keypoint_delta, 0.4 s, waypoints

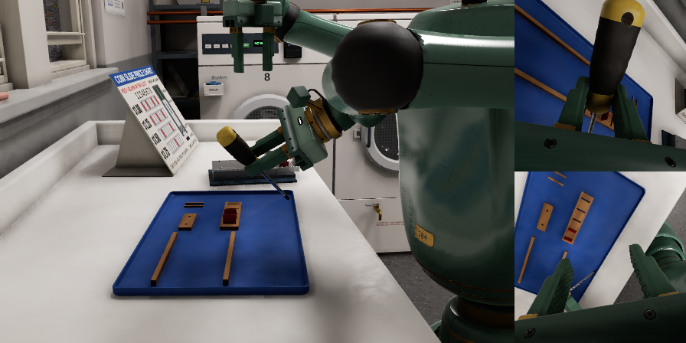R -8 58 1060, 0 100 -1, 77 1 64, 62. L -12 203 858, -84 51 17, -12 -50 86, 26. Base. Camera 355, 0 25 97, 100 2 0

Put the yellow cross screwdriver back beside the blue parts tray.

R500500500 L490489512528563441557551470
